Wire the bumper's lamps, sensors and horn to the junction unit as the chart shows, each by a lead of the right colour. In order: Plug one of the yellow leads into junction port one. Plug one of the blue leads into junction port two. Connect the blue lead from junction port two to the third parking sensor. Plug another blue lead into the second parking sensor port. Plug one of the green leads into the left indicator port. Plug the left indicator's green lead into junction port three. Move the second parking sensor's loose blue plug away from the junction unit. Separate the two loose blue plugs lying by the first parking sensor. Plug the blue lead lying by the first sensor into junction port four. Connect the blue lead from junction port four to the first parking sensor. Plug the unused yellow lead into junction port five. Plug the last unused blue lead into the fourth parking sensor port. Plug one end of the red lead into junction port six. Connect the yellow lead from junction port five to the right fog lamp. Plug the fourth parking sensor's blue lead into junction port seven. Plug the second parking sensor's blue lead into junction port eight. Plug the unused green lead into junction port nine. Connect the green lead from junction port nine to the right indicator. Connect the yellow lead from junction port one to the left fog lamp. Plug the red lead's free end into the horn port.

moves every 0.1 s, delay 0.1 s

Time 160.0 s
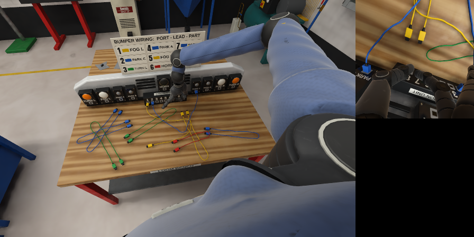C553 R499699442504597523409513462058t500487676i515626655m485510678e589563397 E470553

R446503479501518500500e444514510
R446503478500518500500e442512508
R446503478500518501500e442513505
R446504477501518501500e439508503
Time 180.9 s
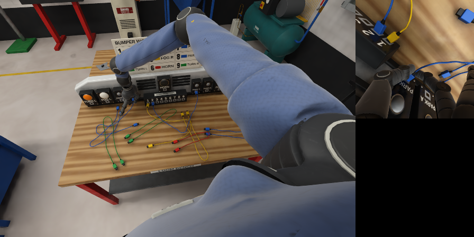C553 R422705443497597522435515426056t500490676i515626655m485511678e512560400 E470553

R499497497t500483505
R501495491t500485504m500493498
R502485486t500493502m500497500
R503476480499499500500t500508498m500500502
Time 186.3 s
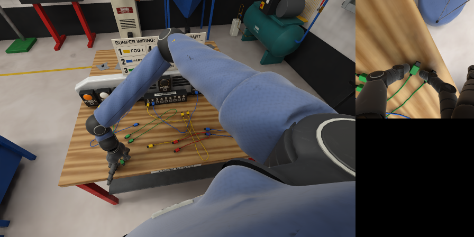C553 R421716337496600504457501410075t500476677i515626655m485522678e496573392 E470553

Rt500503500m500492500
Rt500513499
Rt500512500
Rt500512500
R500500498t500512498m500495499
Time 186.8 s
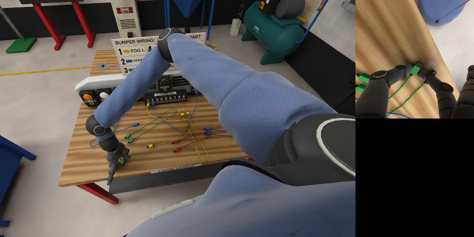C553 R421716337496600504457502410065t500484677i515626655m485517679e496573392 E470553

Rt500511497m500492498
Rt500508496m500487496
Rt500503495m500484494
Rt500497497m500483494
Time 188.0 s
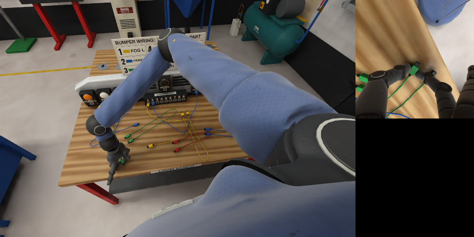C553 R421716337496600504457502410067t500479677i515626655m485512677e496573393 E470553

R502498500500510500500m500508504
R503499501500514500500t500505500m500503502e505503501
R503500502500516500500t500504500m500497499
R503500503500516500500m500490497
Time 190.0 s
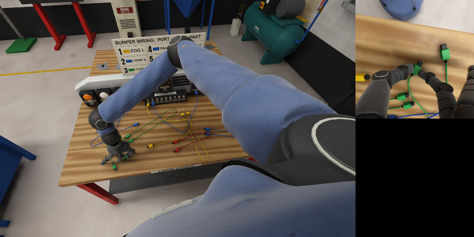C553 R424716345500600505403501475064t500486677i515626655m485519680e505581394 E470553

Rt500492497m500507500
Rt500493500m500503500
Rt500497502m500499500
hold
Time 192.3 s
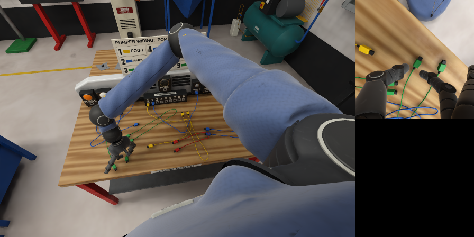C553 R427708344497600505429501429076t500475677i515626655m485523678e506571396 E470553

R498505495
R497511491
R498514492
R499513496
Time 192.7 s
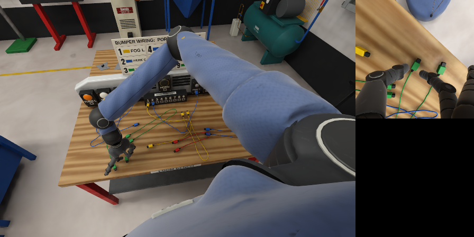C553 R426712342497600504429501429076t500475677i515626655m485523678e504573396 E470553

R500510498
R500507499
R499503499
hold
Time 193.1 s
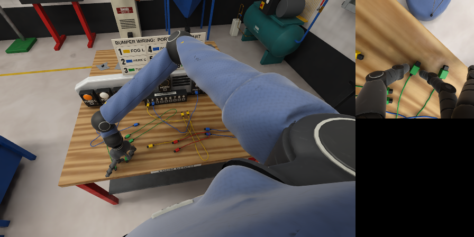C553 R426716342497600504429501429076t500475677i515626655m485523678e504577395 E470553

Rt500501500
Rt500501499
Rt500503499m500492500
Rt500513499
Rt500509500m500492499
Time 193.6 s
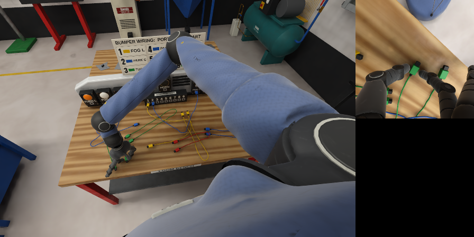C553 R426716342497600505429501429073t500477676i515626655m485519679e504577395 E470553

Rt500505501m500491499
Rt500503500m500490498
Rm500488497
Rt500505498m500488495
Rt500506498
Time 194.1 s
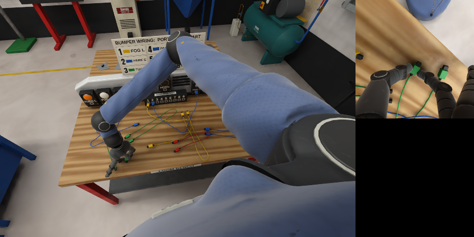C553 R426716342497600505429501429065t500483677i515626655m485516680e504577395 E470553

Rt500507497m500490495
Rt500508496m500491495
hold
hold
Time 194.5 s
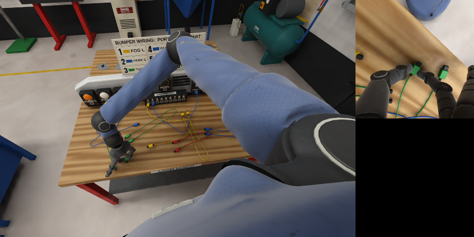C553 R426716342497600505429501429065t500484677i515626655m485516679e504577395 E470553

hold
R500498498500504500500
R500498497500508500500
R500498497500511500500e499502499
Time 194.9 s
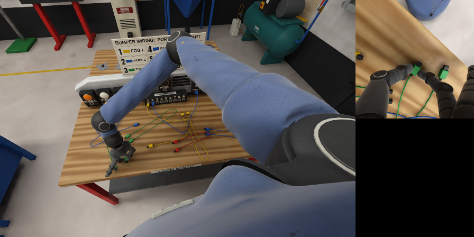C553 R426716342497600504428501431064t500484676i515626655m485517678e504577395 E470553

R499499497501512500500
R499499498501513500500
R499499499500514500500
R499499500500513500500
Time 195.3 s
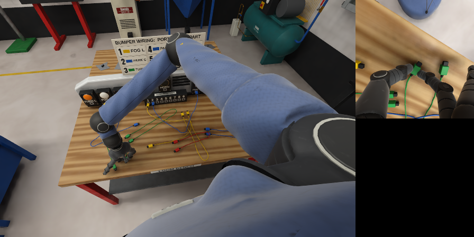C553 R426716341498600505417501445064t500484676i515626655m485517678e503578394 E470553

R498499499500510500500
R499499499500506500500
hold
R500499499
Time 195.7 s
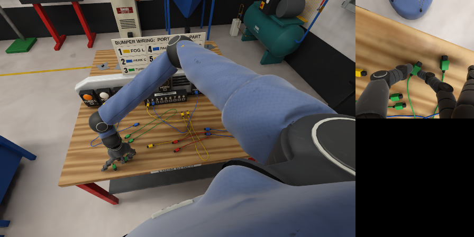C553 R425716341499600505409501458064t500484676i515626655m485517678e504580394 E470553

hold
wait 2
Rt500491500m500506500
Rt500488500m500509500
Rt500489499m500509500
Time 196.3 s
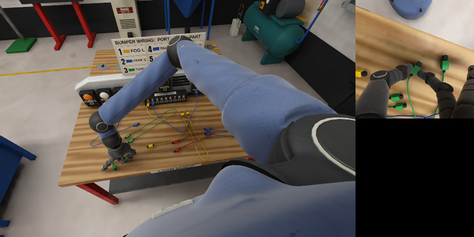C553 R425716342499600505409501458066t500483676i515626655m485517678e504580394 E470553

Rt500494500m500505500
Rt500501501m500499500
Rt500503501
hold
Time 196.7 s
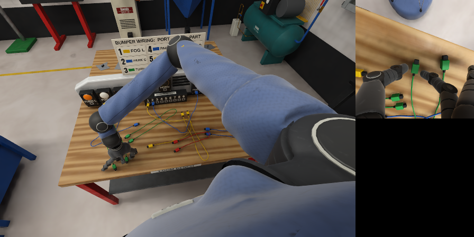C553 R425716342499600505409501458080t500473676i515626655m485525678e504580394 E470553

hold
hold
R500487499500499500500
R499476499500495500500
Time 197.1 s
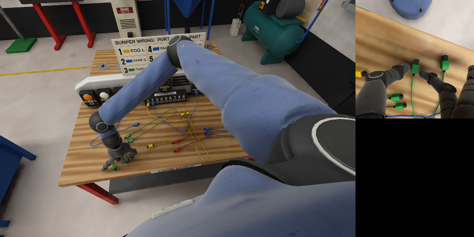C553 R425716341499600505409501458076t500476676i515626655m485523678e504580394 E470553

R498479500501485500500e499480504
R498489500501475500500e497481503
R498493501501469499500
R498494502500466500500
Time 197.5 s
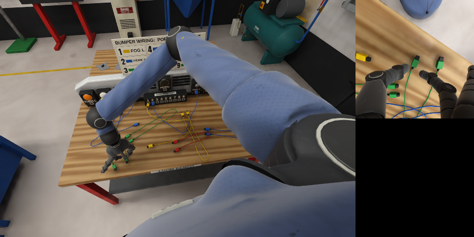C553 R425709342497600506424502435076t500476676i515626655m485523678e503573395 E470553

R498494502500465500500
R498494502501465500500e501484503
R498493502501465501500e500482502
R498493502500464501500
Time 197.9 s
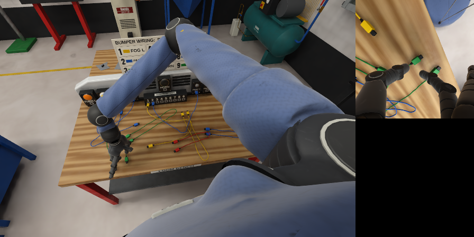C553 R424707343495600504466502406076t500476676i515626655m485523678e503567396 E470553

R498495501500465500500
R498496502501465500500
R497497502500465501500e500485501
R497497502500465501500
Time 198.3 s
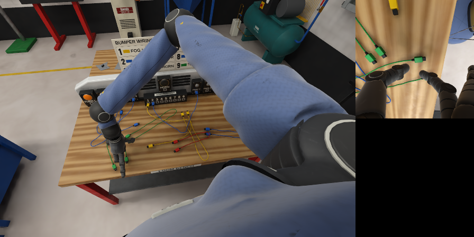C553 R423705345493600501518503402076t500476676i515626655m485523678e503560397 E470553

R498498503500465501500
R498500502500465501500
R498500503500464501500e507504502
R497501502500464501500
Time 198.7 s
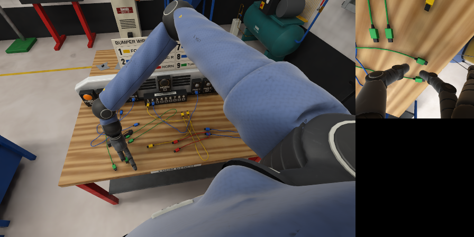C553 R422705346492600497565503424076t500476676i515626655m485523678e502554397 E470553

R498503502500465500500e501502500
R497502503500465501500e503508500
R497503502499465501500
R498503502500465500500
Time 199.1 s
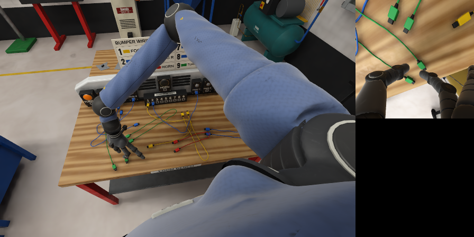C553 R421707348494600492595503468076t500476676i515626655m485523678e503556397 E470553

R497503502500466500500e494501498
R497503501500469500500e499510499
R499502501500475500500
R499500501500482500500
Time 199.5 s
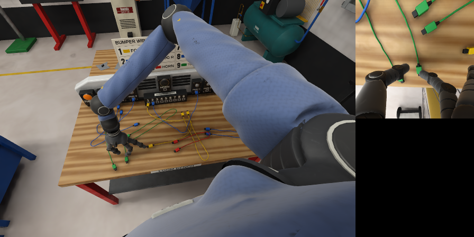C553 R421708349498599490599504515076t500476676i515626655m485523678e501557396 E470553

R499500499500491500500
hold
hold
R500499499
Rt500496500m500504500
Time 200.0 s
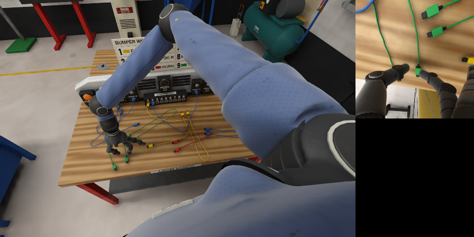C553 R420708349499599489596504527076t500476676i515626655m485523678e499556396 E470553

R500499499
Rt500497500
hold
hold
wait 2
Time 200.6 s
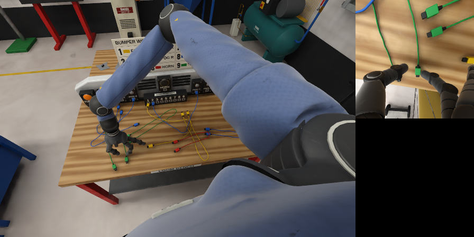C553 R420709349499599489596504527081t500472676i515626655m485526678e499556396 E470553

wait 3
R505505498
R509511497
R508514497e508517501
R503513498e508521501
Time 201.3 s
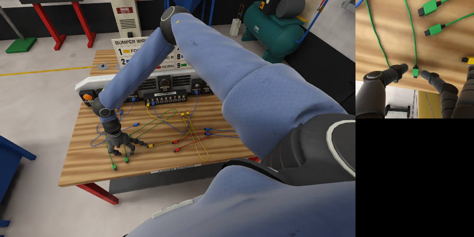C553 R423712349499599489596504527081t500472676i515626655m485526678e500558396 E470553

R501511499e508521500
R500508499e507518500
R499504499
hold
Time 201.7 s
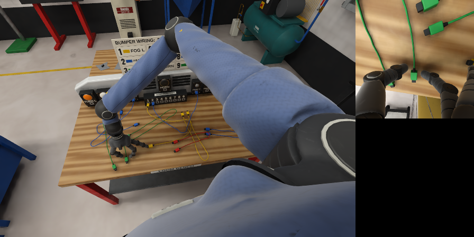C553 R423716349499599489596504527081t500472676i515626655m485526678e503565396 E470553

hold
R500500498
hold
Rm500501501
hold
Rm500502501
hold
Rt500511500
Rt500517499m500489501
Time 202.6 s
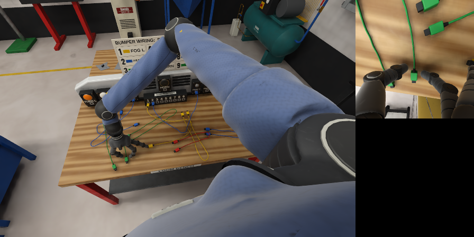C553 R423716349499599489596503527081t500472676i515626655m485526678e503566396 E470553

R500501498t500517498m500486498
Rt500518496
Rt500511497
Rt500512496m500494498
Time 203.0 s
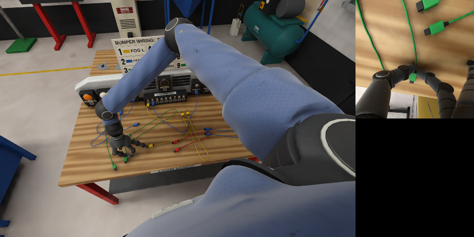C553 R423717349499599489596504527058t500491675i515626655m485517677e503566396 E470553

R500500499t500513494
Rt500514493
Rt500512493
Rt500503497m500494499
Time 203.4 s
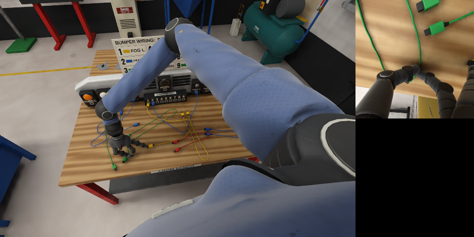C553 R423717349499599489596504527045t500502670i515626655m485514677e503566396 E470553

Rt500493502m500494499
Rt500485505
Rt500481507
Rt500493504m500496499
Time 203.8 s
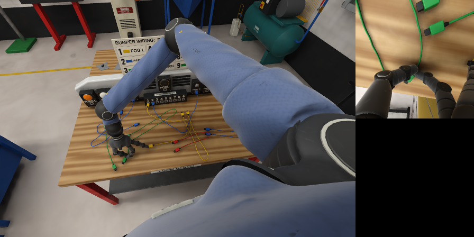C553 R423717349499599489596504527052t500493673i515626655m485510676e503566396 E470553

Rt500502500
R499499497t500510497
R499499492t500516494
R498497487t500510496m500498499
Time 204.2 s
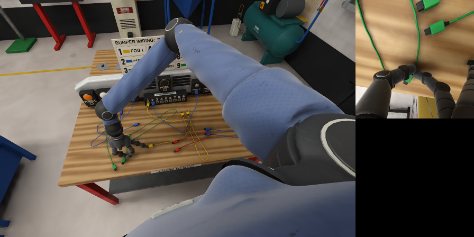C553 R423717348499599489596504527051t500494674i515626655m485507676e503566396 E470553

R498497484t500501500
R497498482t500495502m500496499
R497499482t500491503m500493498
R497499482t500495501
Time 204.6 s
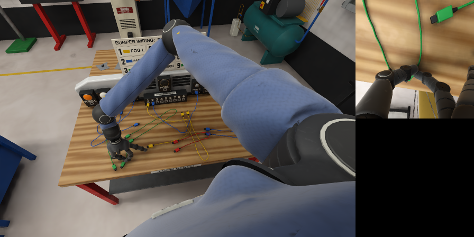C553 R422716342499599489596504527048t500496673i515626655m485507676e501567395 E470553

R497499482t500499500
R497499484
R498499491t500502500
hold
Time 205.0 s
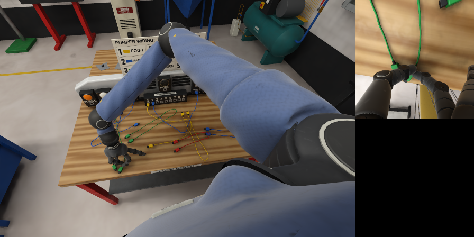C553 R421716335499599489596504527050t500493674i515626655m485504675e497569394 E470553

hold
hold
hold
hold
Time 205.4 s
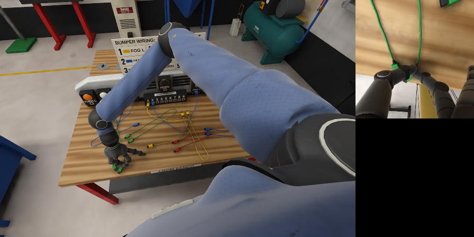C553 R421716335499599489596504527049t500493674i515626655m485504675e497569394 E470553

Rt500483503m500513502
hold
R500499498t500485502m500513502
Rm500510501
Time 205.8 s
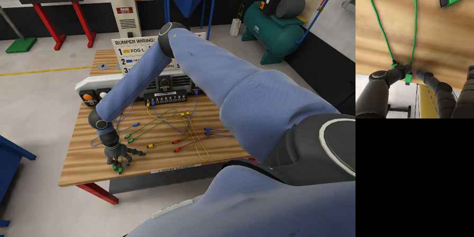C553 R421716335499599489596504527068t500480677i515626655m485514677e497569394 E470553

hold
hold
hold
hold
hold
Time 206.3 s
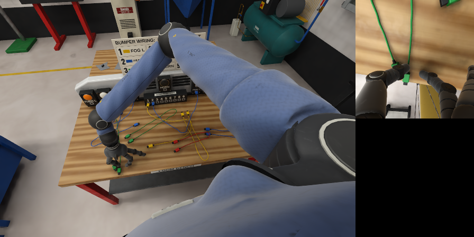C553 R421716335499599489596504527075t500477676i515626655m485522678e497569394 E470553

R500488499
R500477499
R499472499
R499475498
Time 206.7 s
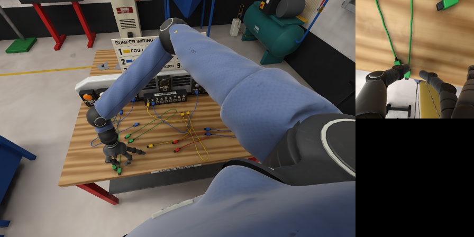C553 R421710335499599489596504527075t500476676i515626655m485522678e498566394 E470553

R499485498500499500500
R500495499
hold
R500499499
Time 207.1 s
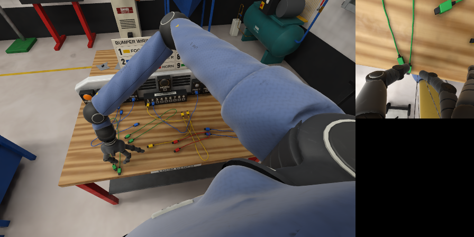C553 R421705335499599490596504527075t500476676i515626655m485522678e499562395 E470553

R499499498
R497501492498495500500
R494503486497489500500
R491505480495483500500e483502493
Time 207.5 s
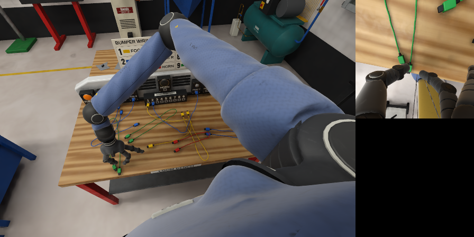C553 R420706333499599487595505532075t500476676i515626655m485522678e498562395 E470553

R489506476494480500500
R490505479495482500500
R493503484496487500500
R497501492498493500500
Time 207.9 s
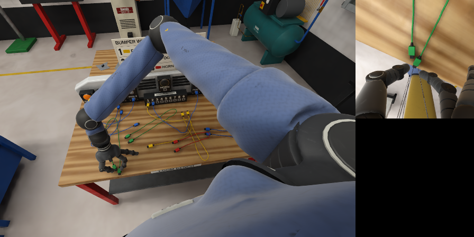C553 R417708325504598481583508555075t500476676i515626655m485522678e490563391 E470553

hold
R500499499
R500499499500500500500
R500500499
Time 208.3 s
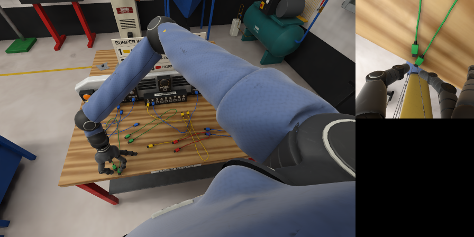C553 R416709324505598480581508558075t500476676i515626655m485522678e488563391 E470553

R502505502
R504511505500501500500
R504513504
R502513501
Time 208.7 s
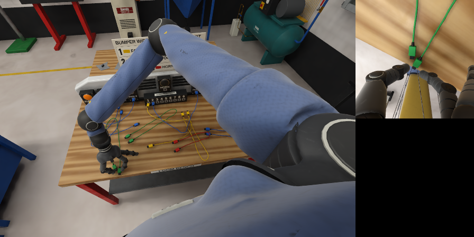C553 R418712326505598479581508558075t500476676i515626655m485522678e489565391 E470553

R501510498
R500507498
R499503499
hold
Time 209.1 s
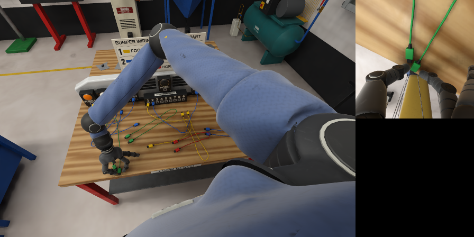C553 R418716326505598479581508558075t500476676i515626655m485522678e489568390 E470553

hold
hold
Rt500508500m500492500
hold
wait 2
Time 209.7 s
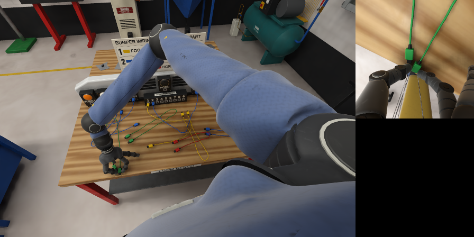C553 R418716326504598479581509558067t500482677i515626655m485517678e489569390 E470553

Rt500504500m500495500
Rt500505499m500493499
Rt500506499m500491499
Rt500507498m500489497
Rt500507497m500488496
Rt500508496m500488495
